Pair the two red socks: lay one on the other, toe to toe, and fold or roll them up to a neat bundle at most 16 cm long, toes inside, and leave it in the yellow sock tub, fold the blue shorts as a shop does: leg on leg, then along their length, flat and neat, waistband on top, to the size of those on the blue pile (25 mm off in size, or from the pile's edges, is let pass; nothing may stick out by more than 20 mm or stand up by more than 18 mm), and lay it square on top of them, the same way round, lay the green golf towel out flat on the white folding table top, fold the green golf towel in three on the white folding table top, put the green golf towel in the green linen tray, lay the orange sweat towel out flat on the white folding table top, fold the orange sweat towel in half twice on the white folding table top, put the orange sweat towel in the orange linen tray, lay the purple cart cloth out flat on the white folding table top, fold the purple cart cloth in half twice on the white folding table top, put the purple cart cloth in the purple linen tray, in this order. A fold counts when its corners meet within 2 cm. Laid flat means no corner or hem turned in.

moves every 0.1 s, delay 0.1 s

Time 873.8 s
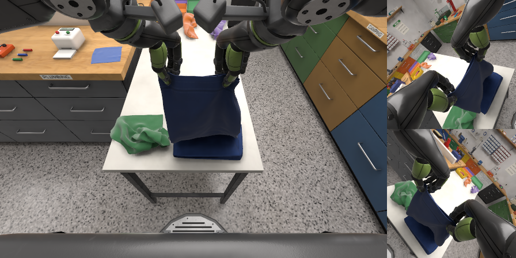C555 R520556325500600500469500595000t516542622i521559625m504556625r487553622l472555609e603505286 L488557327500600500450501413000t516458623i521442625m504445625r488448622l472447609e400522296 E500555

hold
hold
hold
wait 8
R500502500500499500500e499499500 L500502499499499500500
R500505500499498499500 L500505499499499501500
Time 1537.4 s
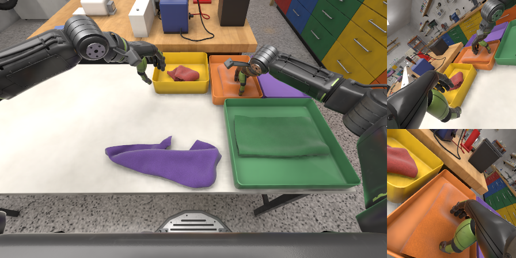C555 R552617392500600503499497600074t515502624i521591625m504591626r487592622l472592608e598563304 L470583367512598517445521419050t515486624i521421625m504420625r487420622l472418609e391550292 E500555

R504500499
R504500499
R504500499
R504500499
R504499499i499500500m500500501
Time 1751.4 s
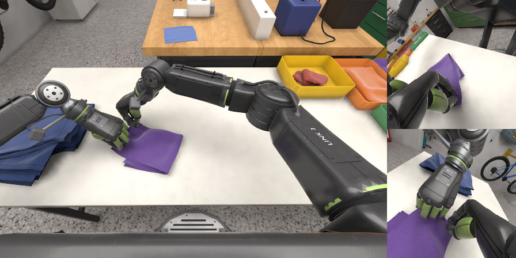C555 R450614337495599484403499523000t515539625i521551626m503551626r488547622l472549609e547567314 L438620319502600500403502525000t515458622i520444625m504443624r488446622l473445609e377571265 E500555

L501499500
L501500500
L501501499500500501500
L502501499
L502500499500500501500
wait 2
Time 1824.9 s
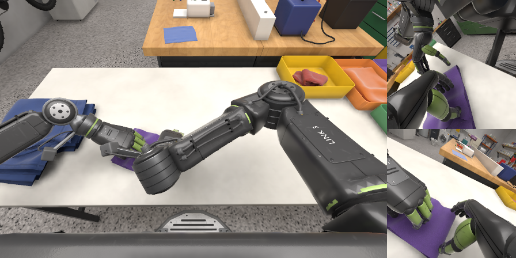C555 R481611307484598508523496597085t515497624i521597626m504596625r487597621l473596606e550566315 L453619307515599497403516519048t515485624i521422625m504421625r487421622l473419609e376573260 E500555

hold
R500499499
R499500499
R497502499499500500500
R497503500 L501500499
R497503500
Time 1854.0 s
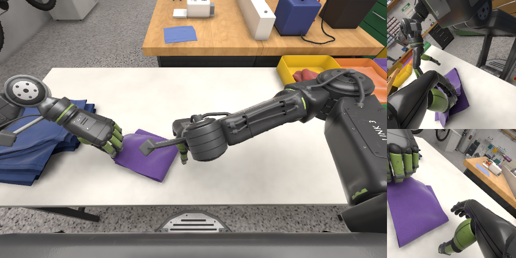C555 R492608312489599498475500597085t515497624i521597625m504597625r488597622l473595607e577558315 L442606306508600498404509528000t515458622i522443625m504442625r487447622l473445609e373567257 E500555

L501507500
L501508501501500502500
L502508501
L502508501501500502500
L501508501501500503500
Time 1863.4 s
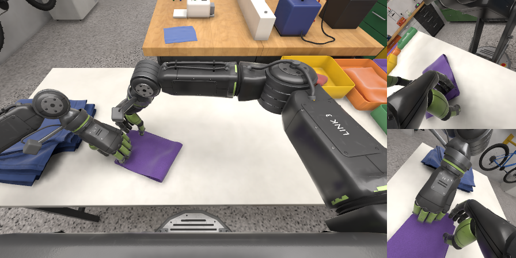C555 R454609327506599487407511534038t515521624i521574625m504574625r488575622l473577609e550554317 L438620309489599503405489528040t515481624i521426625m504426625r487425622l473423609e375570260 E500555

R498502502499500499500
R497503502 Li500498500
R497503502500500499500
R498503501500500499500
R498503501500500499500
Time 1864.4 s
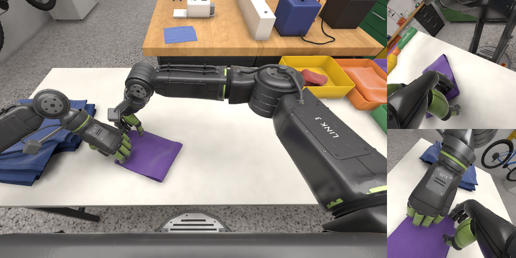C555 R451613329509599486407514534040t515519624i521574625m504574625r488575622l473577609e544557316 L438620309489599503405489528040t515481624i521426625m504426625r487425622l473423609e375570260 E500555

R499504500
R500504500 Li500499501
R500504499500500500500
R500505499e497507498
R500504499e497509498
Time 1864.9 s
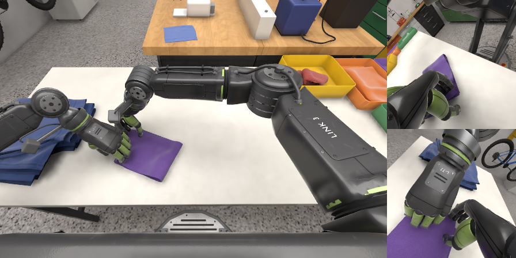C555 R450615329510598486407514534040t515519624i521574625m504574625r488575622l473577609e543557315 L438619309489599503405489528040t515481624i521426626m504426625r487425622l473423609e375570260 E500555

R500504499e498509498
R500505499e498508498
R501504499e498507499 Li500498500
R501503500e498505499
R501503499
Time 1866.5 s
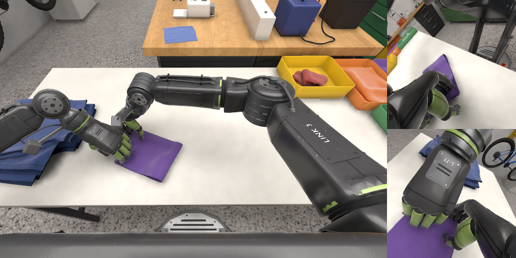C555 R450620329510598486407514534040t515519624i521574625m504574625r488575622l473577609e543562315 L438620309489599503405489528040t515481624i521426625m504426626r487425622l473423609e375570260 E500555

R501500499
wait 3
R503500500m500501501
R504500501
R505499501
R505499501
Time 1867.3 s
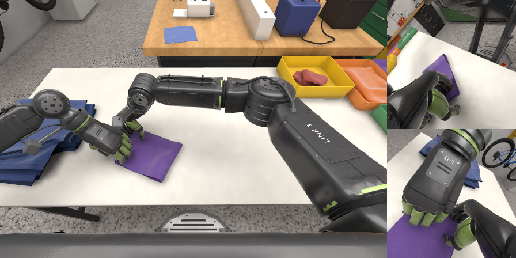C555 R451620330509599486407514534040t515519624i521574625m504574625r488575622l473577609e544563315 L438620309489599503405489528040t515481624i521426625m504426625r487425622l473423609e375570260 E500555

R505500501m499501500
R505500501
R505499501
R505499501
R505499501
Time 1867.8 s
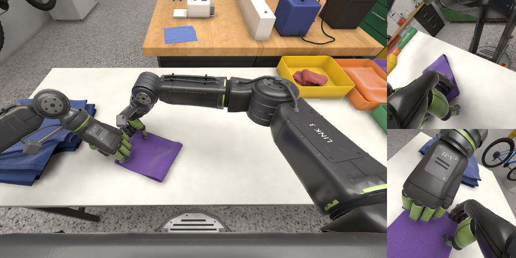C555 R453620330509599486407514534040t515519624i521574625m504574625r488575622l473577609e545563315 L438620309489599503405489528040t515481624i521426625m504426625r487425622l473423609e375570260 E500555

R505499501
R505499502
R504500502
R504500501
R504499501m500501501
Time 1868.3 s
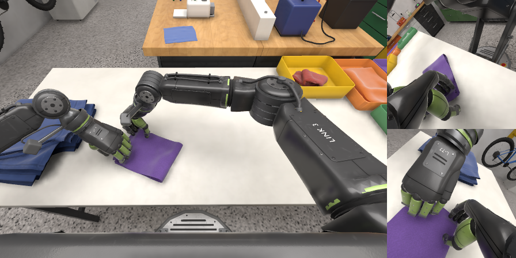C555 R455620332509599486407514534040t515519624i521574625m504575625r488575622l473577609e547563315 L438620309489599503405489528040t515481624i521426625m504426625r487425622l473423609e375570260 E500555

R504499500 Lm500499500
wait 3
L501499499
Rm501500500
Rm501499500 L501498499
L501497499
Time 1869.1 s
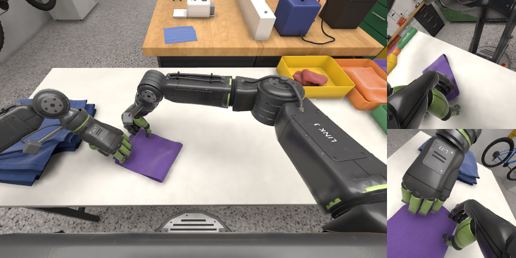C555 R456620332509599486407514534041t515519624i521574625m504575626r488575622l473577609e548563315 L438620309489599503405489528040t515481624i521425625m504425625r487425622l473423609e375570260 E500555

Rm500499500
L502498498i500500501
Rm499500500 L503499498i500501500m500501500
L504499498
L504499498
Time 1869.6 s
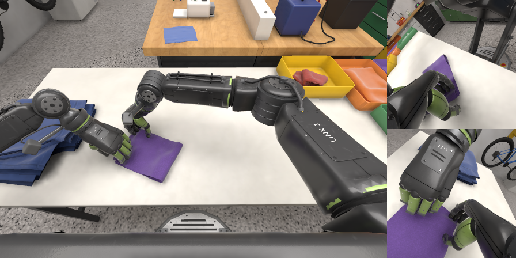C555 R456620332509599486407514534040t515519624i521574625m504574625r488575622l473577609e548563315 L439619309489599503405489528040t515481624i521425626m504425625r487425622l473423609e375570260 E500555

L505499498
L505499498
L504498498
L504498498
hold
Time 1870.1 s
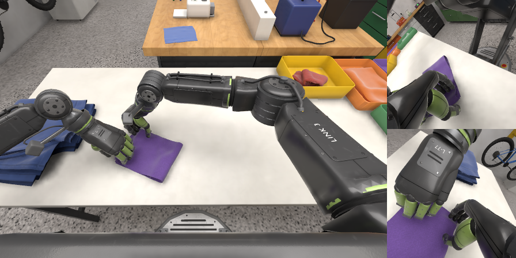C555 R456620332509599486407514534040t515519624i521574625m504574625r488575622l473577609e548563315 L440619308489599503405489528040t515481624i521426625m504426625r487425622l473423609e376571260 E500555

hold
hold
L501497499
L502495499500500499500
L503493499500500498500
L503493498500500498500
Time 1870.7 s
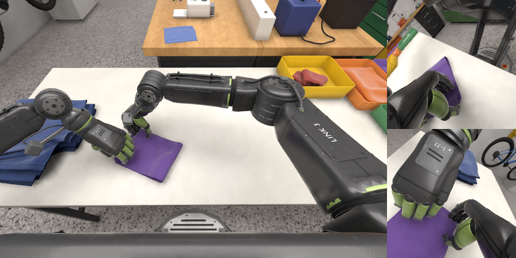C555 R456620332509599486407514534040t515519624i521574625m504574625r488575622l473577609e548563315 L441618308490599503405490528040t515481624i521426625m504426625r487425622l473423609e376571261 E500555

L503494498499500498500
L505496498499500498500
L507498497500500498500
L508498496500500498500
L509498496
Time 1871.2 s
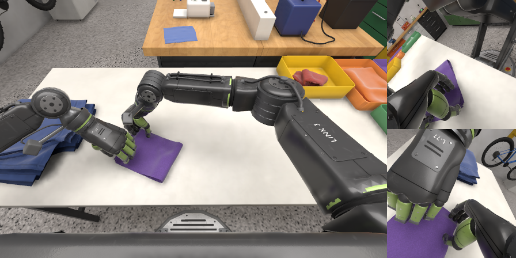C555 R456620332509599486407514534040t515519624i521574625m504574625r488575622l473577609e548563315 L444616307494600502404494528040t515481624i521426625m504426625r487425622l473423609e376570260 E500555

L510499497499500499500
L508500497499500499500
L506500497500500498500
L503502498500500497500
L499504500499500497500
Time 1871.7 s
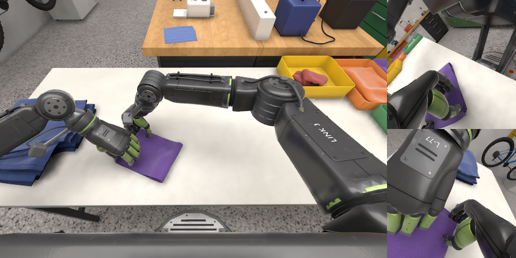C555 R456620332509599486407514534040t515519624i521574625m504574625r488575622l473577609e548563315 L447616305497600501404497528040t515481624i521426625m504426625r487425622l473423609e376572261 E500555

L496505501499500498500
L495505501
L497505501500500498500
L499504500
L499502499500500499500
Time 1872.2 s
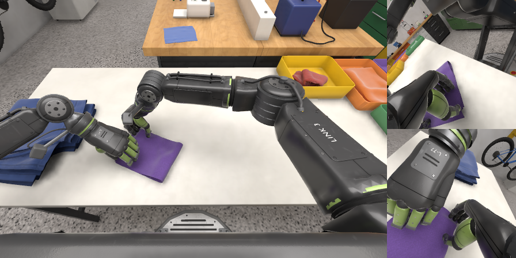C555 R456620332509599486407514534040t515519624i521574625m504574625r488575622l473577609e548563315 L445620306502600500404502528040t515481624i521426625m504426625r487425622l473423609e376572259 E500555

L500501499
Rm500500499
L501500499
hold
Rm500500501
Rm500500501
hold
L501500500
hold
L501500499
hold
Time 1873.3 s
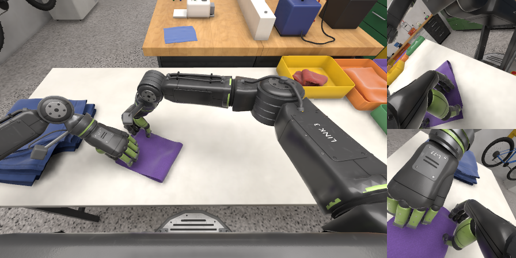C555 R456620332509599486407514534040t515519624i521574625m504574625r488575622l473577609e548563315 L445621306502600500404502528040t515481624i521426625m504426625r487425622l473423609e376572259 E500555

hold
L500501499
Li500501500
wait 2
L501499499500499502500
L501499499501499505500
L502498499502499509500
Rm500501500 L502497499503500512500
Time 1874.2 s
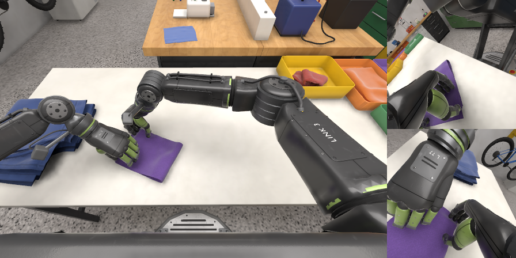C555 R456620332509599486407514534040t515519624i521574625m504574625r488575622l473577609e548563315 L445620306498600501404497527040t515481624i521426625m504426625r487425622l473423609e376572259 E500555

L502497499503500512500
L502497499503500511500
L501497500502501507500
L499497501
Rm500500501 L497496502
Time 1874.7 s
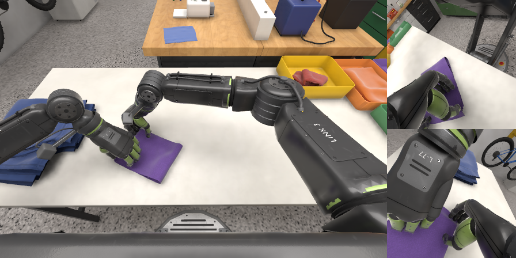C555 R456620332509599486407514534040t515519624i521574625m504575625r488575622l473577609e548563315 L445619306481598505406480527040t515481624i521426625m504426625r487425622l473423609e378573264 E500555

L496496503500501499500
L495496504500501498500
L495497503499500497500i500499500
Rm500501500 L497497502
L498498502500500498500
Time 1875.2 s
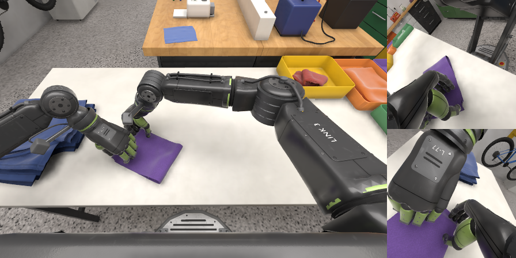C555 R456620332509599486407514534040t515519624i521574625m504574626r488575622l473577609e548563315 L442618308484599504405483528040t515481624i521426625m504426625r487425622l473423609e377572264 E500555

hold
hold
hold
L500500499
L499501499
L499501500
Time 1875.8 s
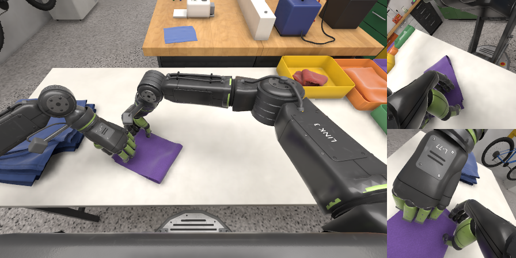C555 R456620332509599486407514534040t515519624i521574625m504574625r488575622l473577609e548563315 L442618309485599504405485528040t515481624i521426625m504426625r487425622l473423609e377572263 E500555

L500501500
L502500499
L503499498
L503499498
Rm500501500 L503499498
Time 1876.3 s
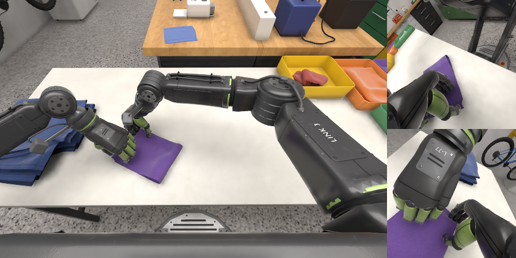C555 R456620332509599486407514534040t515519624i521574625m504574625r488575622l473577609e548563315 L442618309485599504405485528040t515481624i521426625m504426625r487425622l473423609e377572263 E500555

L503499497
hold
L502499498
L503499497
L504499497
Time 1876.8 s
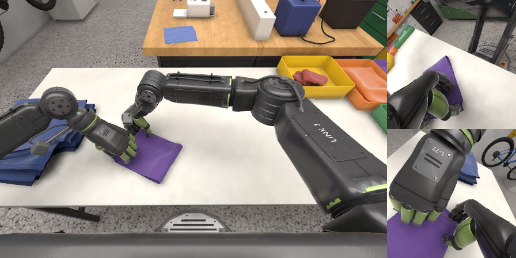C555 R456620332509599486407514534040t515519624i521574625m504574625r488575622l473577609e548563315 L443618308485599504405485528040t515481624i521426625m504426625r487425622l473423609e377572263 E500555

L504499498
L503499498
Rm500501501
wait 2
L501500499
L502501499
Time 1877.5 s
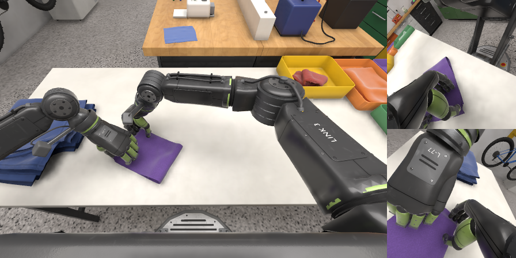C555 R456620332509599486407514534040t515519624i521574625m504574625r488575622l473577609e548563315 L444618307485599504405485528040t515481624i521426625m504426625r487425622l473423609e377573263 E500555

hold
hold
Rm500501500 L502499498
L503499498
L503499498
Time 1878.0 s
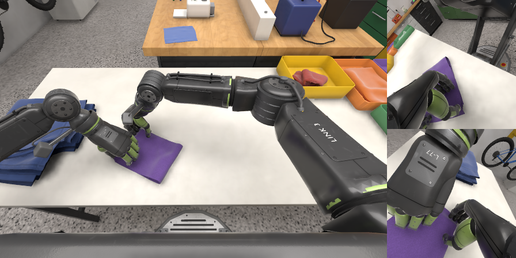C555 R456620332509599486407514534040t515519624i521574625m504574625r488575622l473577609e548563315 L444619307485599504405485528040t515481624i521426625m504426625r487425622l473423609e377573263 E500555

L503499498
L503499498
L503499498
L503499498
L503499498
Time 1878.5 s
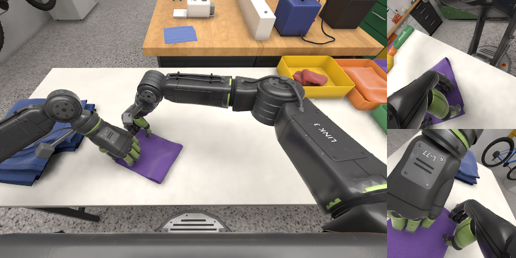C555 R456620332509599486407514534040t515519624i521574625m504574625r488575622l473577609e548563315 L445619307485599504405485528040t515481624i521426625m504426625r487425622l473423609e378573263 E500555

L503499498
hold
L502498499
hold
L501499499
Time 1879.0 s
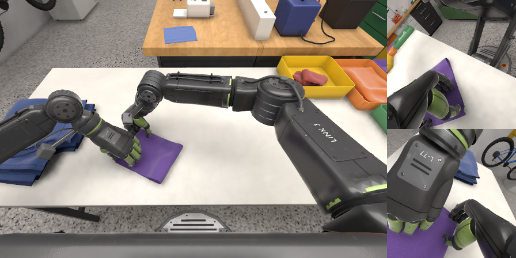C555 R456620332509599486407514534040t515519624i521574625m504574625r488575622l473577609e548563315 L446619306485599504405485528040t515481624i521426625m504426625r487425622l473423609e378574264 E500555

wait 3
R500497499 L501496499
R500494499 L501493499
R501490499 L501491499
R501488499 L501489499
R502486499m500499500 L500486499
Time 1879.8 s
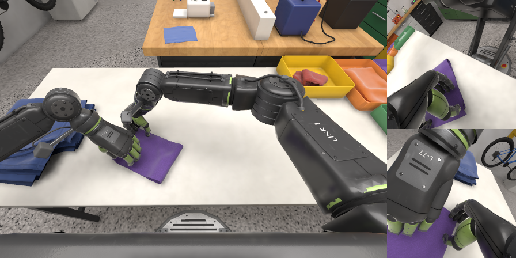C555 R456618332510598486407514534041t515519624i521574625m504575625r488575622l473577609e548562315 L446617306485599504405485528040t515481624i521426625m504426625r487425622l473423609e378573264 E500555

R503486499 L499485500
R503486500 L499486500
R503486499500501500500t500499500i500501500m500501500r500502500l500501500 L500487500t500502500i500498500m500498500r500498500l500498500
R505486499500502500500 L500487501499499499500
R507487500501503501500t500496500i500504500m500504500r500504500l500504500 L500488502499498498500t500505500i500495500m500495500r500495500l500495500
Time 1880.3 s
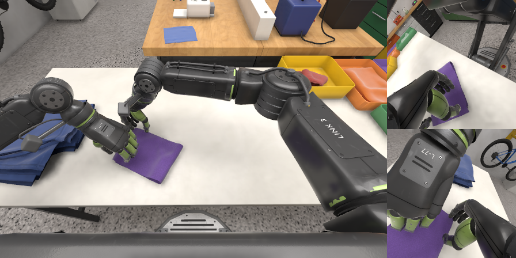C555 R456611332509599486407514535040t515519624i521574625m504574625r488575622l473577609e549558316 L446610306485599504405485528040t515481624i521425625m504425625r487425622l473423609e377571265 E500555

R509488500502504501500 L499489502499496498500
R510489500502506502500t500495500i500505500m500505500r500505500l500505500 L499489502499495497500t500505500i500495500m500495500r500495500l499495500
R510490500502506502500 L499491502499495497500t500505500i500496500m500496500r500496500l499496500
R509492500502505501500t500496500i500503500m500503500r500503500l500503500 L500493503500496497500t500505500i500495500m500495500r500495500l500495500
R507494500502504501500i500502500m500502500 L500495502500497497500l500497500
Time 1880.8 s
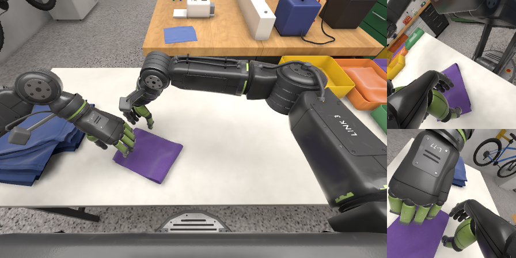C555 R461605332505599488411510544052t515514624i521580625m504580625r488581622l472583609e556555317 L445604308491600501403490521054t515488624i521418625m504418625r487418622l472416609e376569264 E500555

R505496500501503501500 L500497501500497498500i500498500
R503498499501502500500
Re499496500 L501498499
R501499499500500500500
hold
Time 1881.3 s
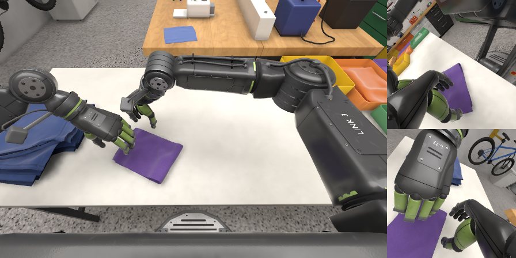C555 R462604333505599490413509548055t515512624i521582625m504582625r488582622l472584609e558554317 L445604309493600501402493518060t515490624i521416625m504416625r487415622l472413609e376568263 E500555

hold
hold
hold
R501498499
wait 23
R508497500500503500500 L503499499t500501500i500499500m500499500l500499500
R516494500501506500500 L506499500500499500500t500502500i500498500m500498500r500498500
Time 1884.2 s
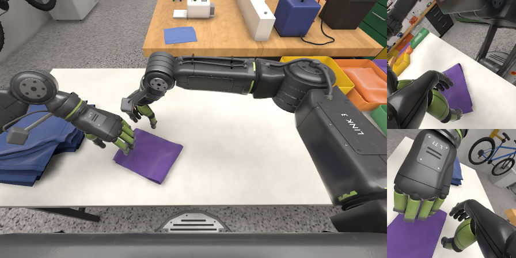C555 R462604333504599490412509548055t515512624i521582625m504582625r488582622l472584609e558554317 L445604309493600501402493518060t515490624i521416625m504416625r487415622l472413609e376568262 E500555

R524492501502508501500 L509499500500498499500l500498500
R529491501502510501500 L510499500500498499500t500503500i500497500m500497500r500497500l500498500
R533491500502513501500 L511500501500498499500l500498500
R534492499502514501500e528492496 L511500501500497499500t500504500i500497500m500497500r500497500l500498499
R534494499502514501500 L511500501499497498500e503505506
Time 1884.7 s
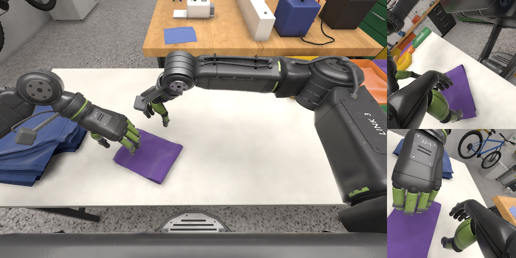C555 R475601333501600492422506562055t515512624i521582625m504582625r488582622l472584609e571552316 L449604309495600501401495515066t515493624i521413625m504413625r487412622l472410609e377570265 E500555

R534496498503514500500 L511499501500497498500t500504500i500497500m500497500r500496500l500496499
R533496497504515500500 L512499502500497499500
R532501494503515500500 L513503501500497499500t500503500i500496500m500496500r500496500l499494498
R531500493504515500500 L513503502500497498500r500498500
R530499492504515500500 L512503501500497498500t500503500i500497500m500497500r500497500l499496498
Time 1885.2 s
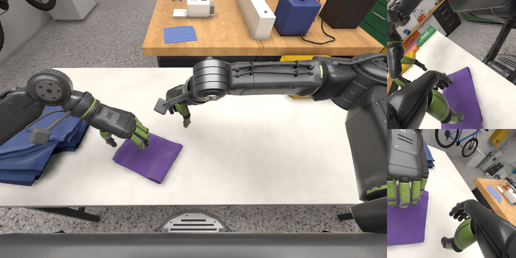C555 R493598333498600498442500582055t515512624i521582625m504582625r488582622l472584609e585549312 L455604310497600500400497509074t515498624i521409625m504409625r487408622l473408608e379572268 E500555

R530499491504515501500 L511503501500497499500
R531500491503515501500 L511504501500497499500t500503500i500497500m500497500r500497500l500497499
R532502490503515500500 L511504501500497499500i500498500
R531504489503514500500 L509504500500498499500t500502500i500498500
R528506489503513500500e514503492 L507504500501498499500
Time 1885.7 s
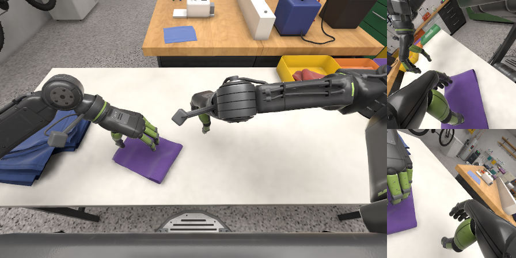C555 R509599329497600506468493595055t515512624i521582625m504582625r488582622l472584609e596551307 L461607312500600499400500503082t515502624i521404625m504405625r487404622l473405607e381575270 E500555

R524506490502511500500 L506503501m500499500r500499500l500498499
R517505492501508500500 L505502501500499499500
R511504494501505500500 L503501500
R506502497
L501499499
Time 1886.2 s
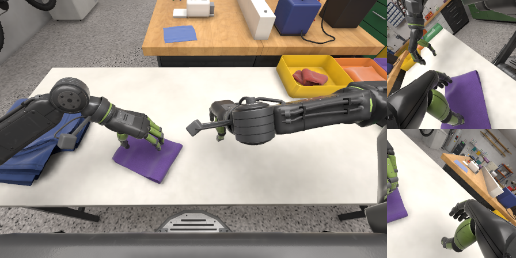C555 R521601325498599510486489598055t515512624i521582625m504582625r488582622l472584609e602553304 L463608312502600499400502501084t514503624i521404625m504403625r487403622l473404606e382577271 E500555

hold
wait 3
R501499499500501500500 L500499500
B499500500
R500499499500500500500 L501499501 B498500500
L501499502 B497500500
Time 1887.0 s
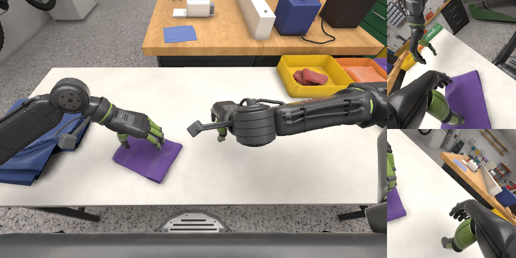C555 R521602324499599510487489599055t515512624i521582625m504582625r488582622l472584609e602553304 L464608312502600499400502501084t514503624i521404625m504403625r487403622l473404606e382577271 E500555

L500499503 B496500500
L500499504 B496500500
L501499504 B495500500
L501499505 B494500500
L501499506 B493500500
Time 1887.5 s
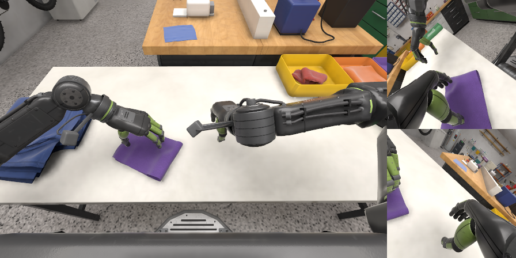C555 R521602324499599510487490599055t515512624i521582625m504582625r488582622l472584609e602553304 L464608315502600499400502501084t514503624i521404625m504403625r487403622l473404606e383577272 E500555

L501499507 B492501500
L500499508 B491501500
L500499509 B490500500
L501499509 B490500500
L501499510 B489500499
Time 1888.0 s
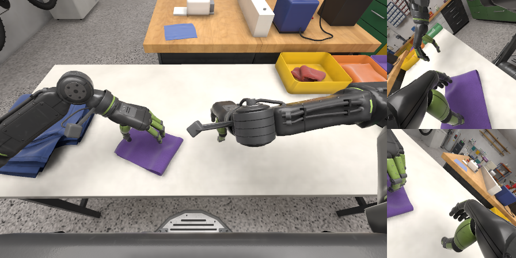C555 R521601324499599510487490599055t515512624i521582625m504582625r488582622l472584609e602553304 L464608319502600499400502501084t514503624i521404625m504403625r487403622l473404606e385578275 E500555

L501499511 B488500499
L501499511 B488500500
L501498512 B487501500
L501499513 B486501500
L500499513 B486500500
